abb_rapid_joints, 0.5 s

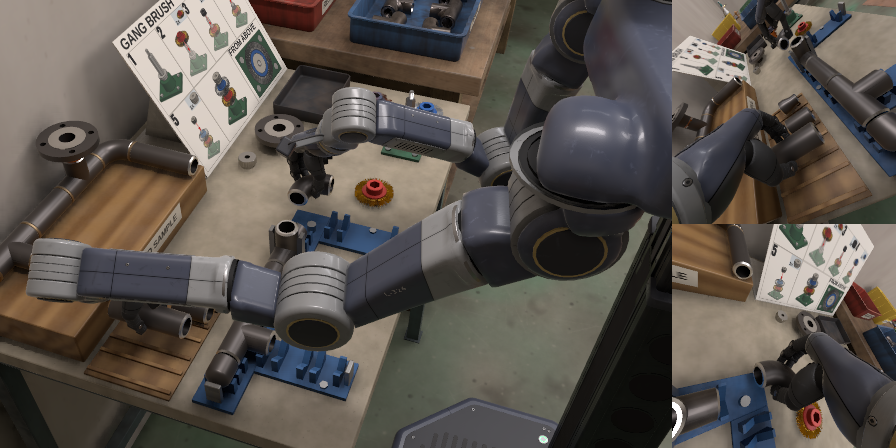R joints 5 18 -35 99 -24 -100 63, 475 -139 66, -1 1 -100, 76 -64 -1, 31, tips 15 24 124, 24 69 125, 6 70 125, -10 43 56, -22 42 51. L joints 10 57 7 34 31 -99 -101, 598 213 61, 0 0 -100, -1 100 0, 32, tips 15 -23 124, 24 -71 125, 7 -71 125, -10 -43 56, -22 -41 51. Torso joints 631. Base. Camera 145 749 880, 21 -69 -69, -95 -32 2
T_ROB_R: MoveAbsJ [5.2,18.3,-35.2,99.3,-23.8,-100.0,62.7], vmax, fine, tool0;
T_ROB_R: g_MoveTo 31.0;
T_ROB_R: Set_thumb [15.4,23.6,123.9];
T_ROB_R: Set_index [23.8,69.4,125.1];
T_ROB_R: Set_middle [6.4,69.7,125.0];
T_ROB_R: Set_ring [-10.0,43.0,56.0];
T_ROB_R: Set_little [-21.8,41.6,50.9];
T_ROB_L: MoveAbsJ [10.3,57.0,6.7,34.0,30.6,-98.6,-100.6], vmax, fine, tool0;
T_ROB_L: g_MoveTo 32.5;
T_ROB_L: Set_thumb [15.0,-23.3,124.1];
T_ROB_L: Set_index [23.6,-70.8,125.3];
T_ROB_L: Set_middle [6.6,-70.9,124.8];
T_ROB_L: Set_ring [-10.0,-43.1,55.8];
T_ROB_L: Set_little [-21.6,-41.4,51.1];
Set_torso [631.4];
Set_base [0.0,0.0,0.0];

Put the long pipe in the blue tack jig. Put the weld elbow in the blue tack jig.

T_ROB_R: MoveAbsJ [-1.6,20.8,-38.5,97.1,-24.1,-107.2,73.8], vmax, fine, tool0;
T_ROB_R: g_MoveTo 15.6;
T_ROB_R: Set_thumb [17.4,46.6,116.9];
T_ROB_R: Set_index [22.4,58.4,122.1];
T_ROB_R: Set_middle [6.1,58.9,121.2];
T_ROB_R: Set_ring [-10.2,43.2,55.8];
T_ROB_R: Set_little [-21.3,41.3,51.1];
T_ROB_L: MoveAbsJ [10.3,56.8,6.7,34.7,30.6,-99.0,-100.3], vmax, fine, tool0;
T_ROB_L: g_MoveTo 17.4;
T_ROB_L: Set_thumb [17.3,-48.1,116.6];
T_ROB_L: Set_index [21.9,-57.7,122.0];
T_ROB_L: Set_middle [6.1,-59.9,120.9];
T_ROB_L: Set_ring [-10.1,-42.8,55.8];
T_ROB_L: Set_little [-21.0,-40.5,51.8];
